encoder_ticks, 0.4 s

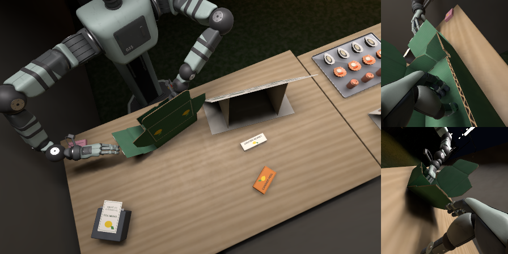R joints 133 59 -36 95 -67 -38 -90, 371 -380 850, 24 40 -89, 45 76 46, 81, tips 12 -11 103, 18 90 104, 3 90 105, -11 90 102. L joints 99 16 58 110 23 10 -80, 390 -61 795, 0 1 -100, -23 97 1, 26, tips 13 -20 105, 18 -59 105, 3 -59 105, -11 -59 102. Torso joints 684. Base. Camera 818 -199 1732, -32 18 -93, 63 78 -6
3561,2720,1635,3130,1282,1614,1021,81,12,-11,103,18,90,104,3,90,105,-11,90,102,3170,2231,2709,3299,2315,2159,1141,26,13,-20,105,18,-59,105,3,-59,105,-11,-59,102,684,0,0,2048

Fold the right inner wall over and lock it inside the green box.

3562,2718,1634,3132,1282,1616,1022,81,12,-11,104,17,90,104,3,90,105,-11,90,102,3162,2228,2704,3292,2309,2162,1135,26,12,-20,105,18,-60,106,3,-59,105,-11,-59,102,684,0,0,2048
